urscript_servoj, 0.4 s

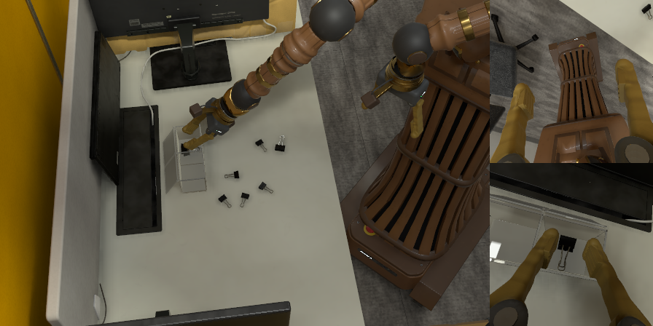R joints 100 -1 -28 81 16 14 32, 587 -487 69, 50 -49 -71, -69 -72 1, 32. L joints 147 -11 41 84 -16 -64 48, 429 -45 362, 0 0 -100, 0 -100 0, 100. Torso joints 405. Camera 1181 215 1373, -40 -35 -85, -63 77 -2
servoj([1.7424, -0.0148, -0.4958, 1.4069, 0.2765, 0.2384, 0.5510]) # right
rq_move(173) # right
servoj([2.5602, -0.1986, 0.7193, 1.4658, -0.2817, -1.1150, 0.8332]) # left
rq_move(0) # left
set_torso([0.405])

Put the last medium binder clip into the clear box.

servoj([2.0521, 0.0068, -0.3293, 1.7219, -0.0697, 0.0560, 0.2870]) # right
rq_move(152) # right
servoj([2.5594, -0.1997, 0.7193, 1.4638, -0.2816, -1.1155, 0.8333]) # left
